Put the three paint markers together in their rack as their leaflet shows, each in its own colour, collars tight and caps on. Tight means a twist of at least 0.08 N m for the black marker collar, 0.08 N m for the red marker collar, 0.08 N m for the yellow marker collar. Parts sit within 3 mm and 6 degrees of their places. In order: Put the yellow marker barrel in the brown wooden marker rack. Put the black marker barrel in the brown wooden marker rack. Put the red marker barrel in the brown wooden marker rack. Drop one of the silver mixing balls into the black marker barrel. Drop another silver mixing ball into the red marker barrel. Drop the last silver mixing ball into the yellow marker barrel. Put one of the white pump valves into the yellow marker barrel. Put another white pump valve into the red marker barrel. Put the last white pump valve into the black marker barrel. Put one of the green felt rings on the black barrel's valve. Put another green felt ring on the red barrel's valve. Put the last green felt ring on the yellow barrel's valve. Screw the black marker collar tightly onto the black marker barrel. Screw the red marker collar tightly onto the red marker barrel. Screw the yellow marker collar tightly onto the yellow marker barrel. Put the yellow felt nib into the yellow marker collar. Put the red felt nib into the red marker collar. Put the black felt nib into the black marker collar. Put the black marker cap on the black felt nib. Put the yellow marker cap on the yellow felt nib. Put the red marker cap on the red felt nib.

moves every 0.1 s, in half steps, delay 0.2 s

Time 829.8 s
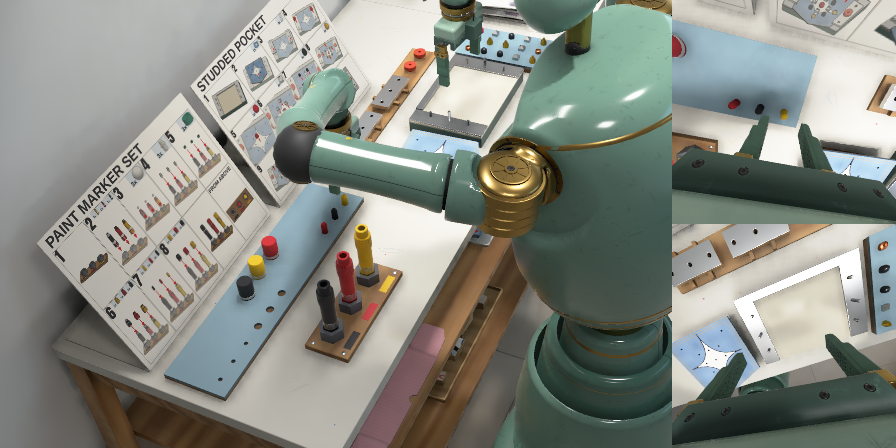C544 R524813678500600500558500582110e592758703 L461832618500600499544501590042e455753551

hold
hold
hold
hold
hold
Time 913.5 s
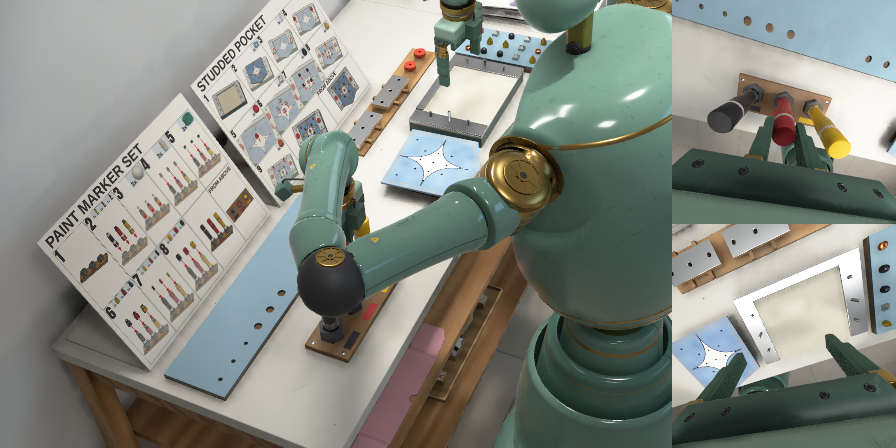C544 R524813678500600500558500582110e592758702 L464812552500600499544501590028e467749480

L501496498
L501494498
hold
hold
hold
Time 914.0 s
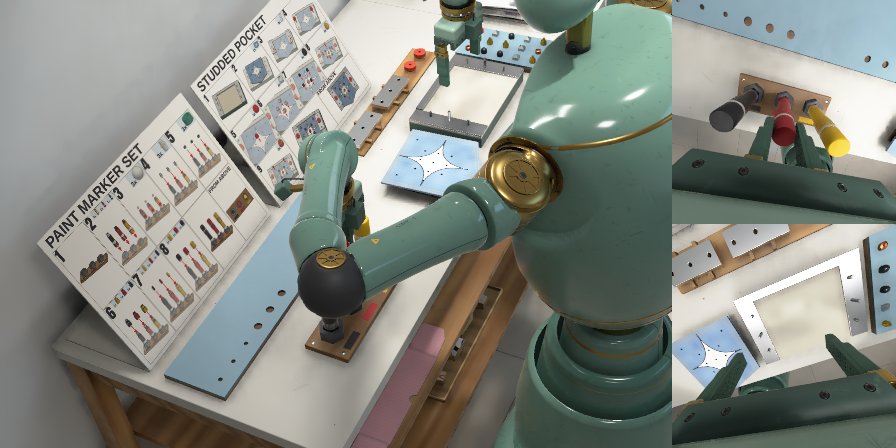C544 R524813678500600500558500582110e593758702 L464811552500600499544501590028e467749480

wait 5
L500500500
L500504500
hold
L500502500
hold
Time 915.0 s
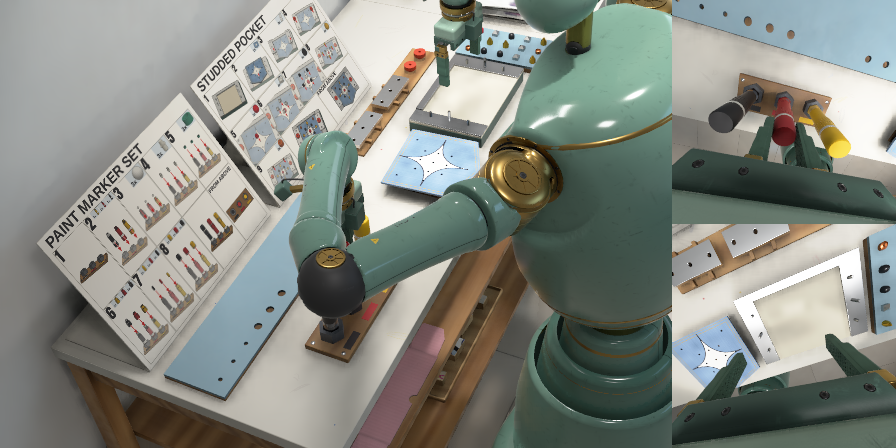C544 R524813678500600500558500582110e593758702 L464812552501600499544501590028e467750480

L502502501
hold
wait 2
L501502498500500500532
hold
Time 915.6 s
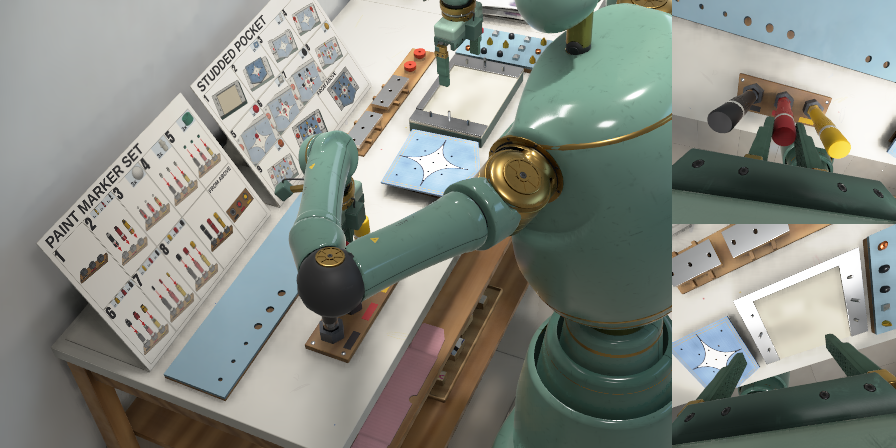C544 R524813678500600500558500582110e592758702 L464812552500600499544501590028e467749480

L500500500
hold
hold
hold
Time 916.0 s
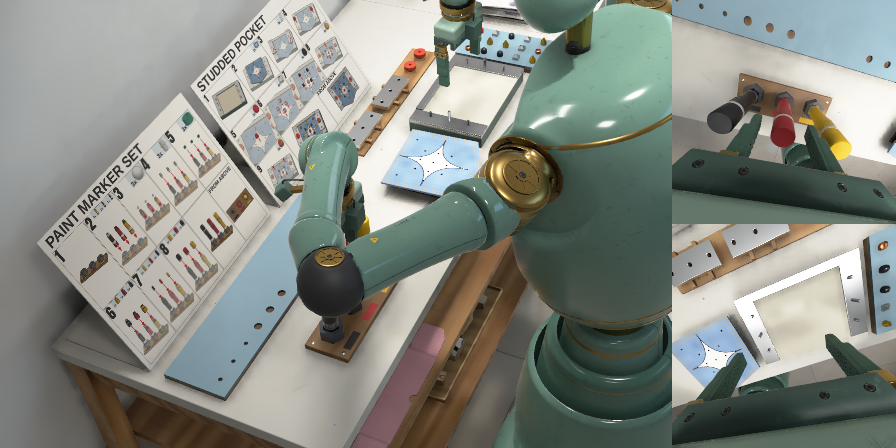C544 R524813678500600500558500582110e593758702 L464812552500600499544501590060e467750480

L501492498
L503482499
L502468501
L502456501
L501442498e506476497
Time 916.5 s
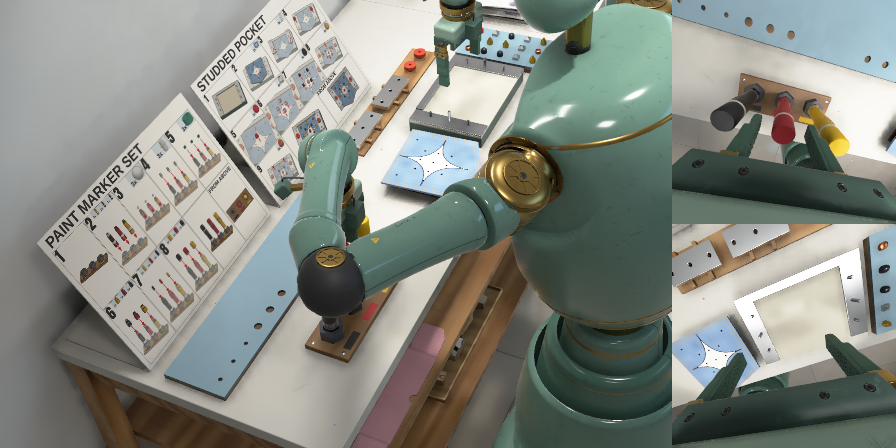C544 R524813678500600500558500582110e593758702 L464809552500600499544501590060e467748480

L499432493e510474494
L494434474500500500500
L486444451
L481462432
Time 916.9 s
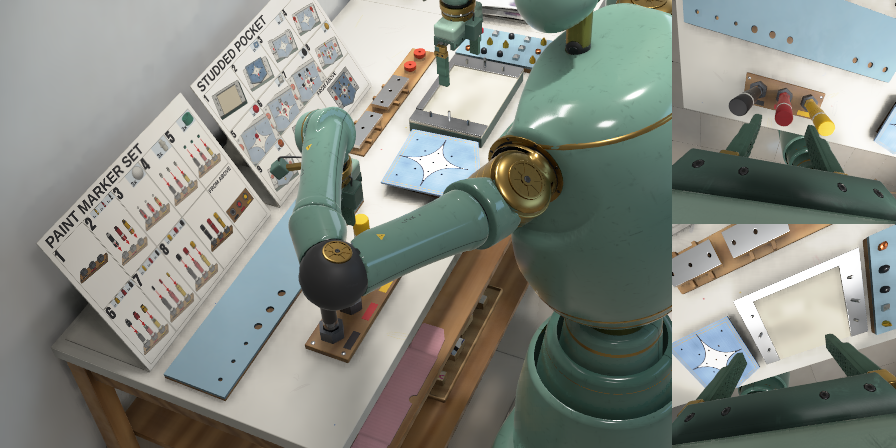C544 R524813678500600500558500582110e592758703 L464796551500600499544501590060e470745477

L479480419
L479488415
L480490417e542554462
Re500496500 L481490427e538534469
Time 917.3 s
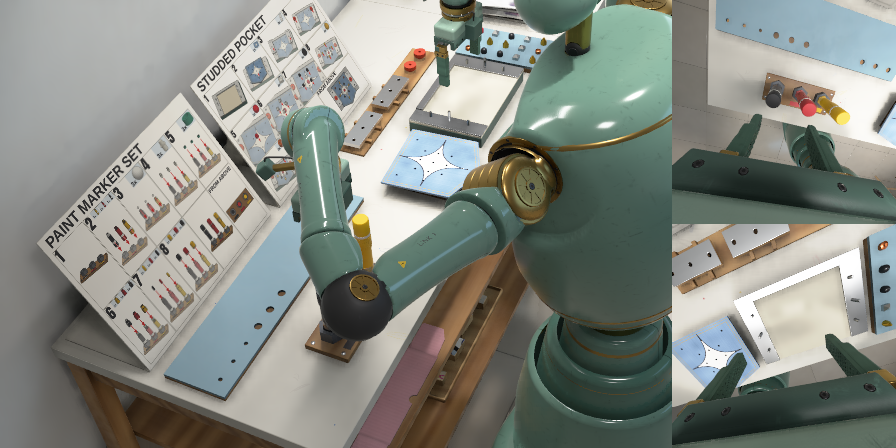C544 R524813678500600500558500582110e592758703 L460789536500600500544500590060e479756467

Re502498501 L484490438e535510474
Re502500501 L486494444e534498476
Re500496500 L486492448e533494478
L491492456e528494484
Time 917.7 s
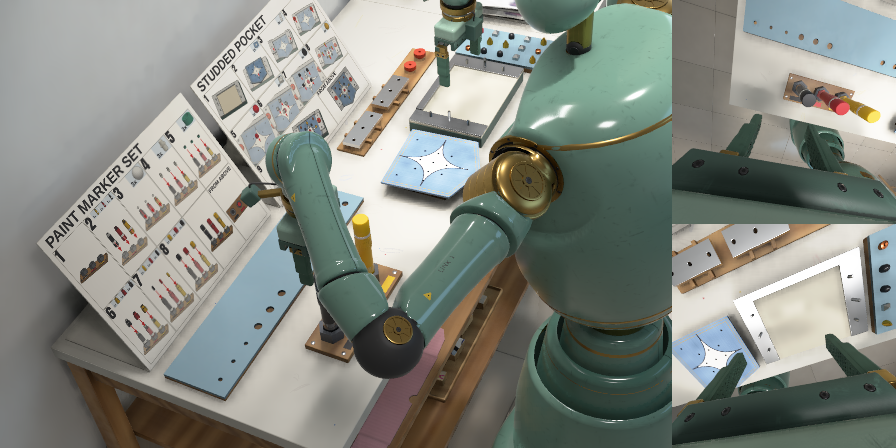C544 R524813678500600500558500582110e593757702 L456786521500600500544500590060e487761461

Re500506500 L493494468e518496489
L495498481e510496494
hold
hold
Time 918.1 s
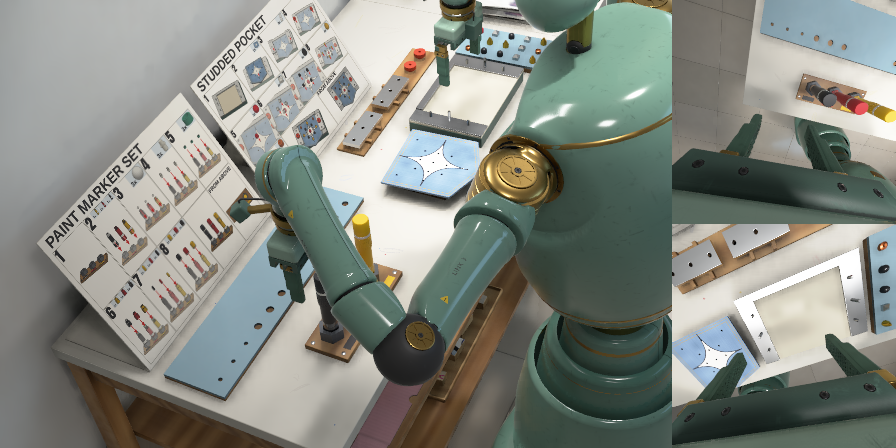C544 R524813678500600500558500582110e593758702 L454785512500600499544500590060e491760458

hold
hold
hold
hold
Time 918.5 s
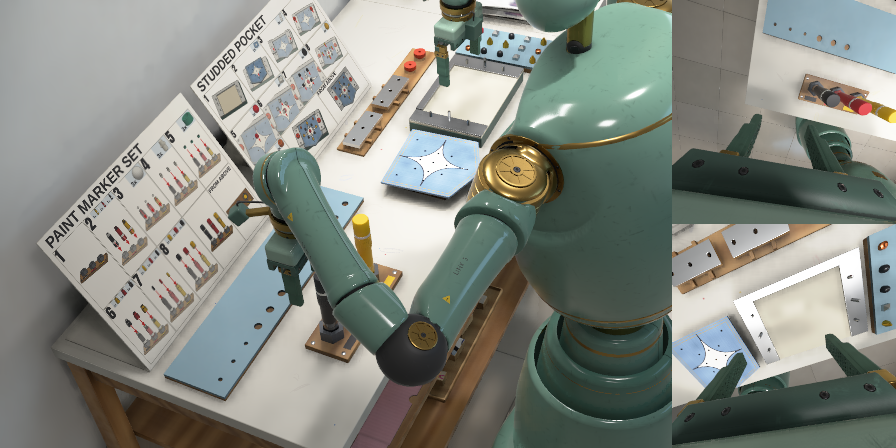C544 R524813678500600500558500582110e593758702 L453785512500600499544501590060e491760458

hold
hold
hold
hold
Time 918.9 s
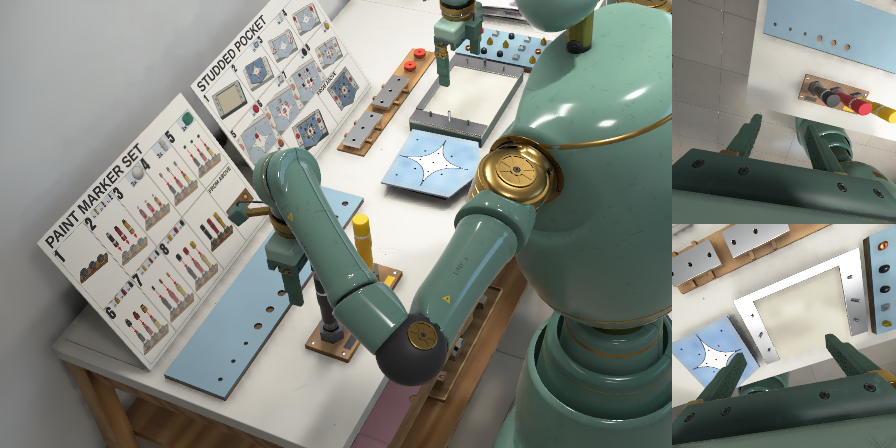C544 R524813678500600500558500582110e593758702 L453785512500600499544501590060e491760458

done
